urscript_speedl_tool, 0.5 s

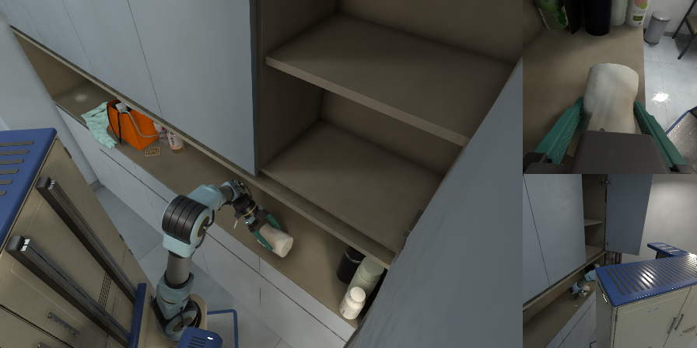R 48 1066 620, 63 64 -43, -57 0 -82, 71. Camera 1113, 0 75 67, 100 0 0

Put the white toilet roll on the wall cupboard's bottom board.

speedl(in_tool([0.000, 0.000, 0.001, 0.00, 0.00, 0.00]), a=5)
rq_move(0)
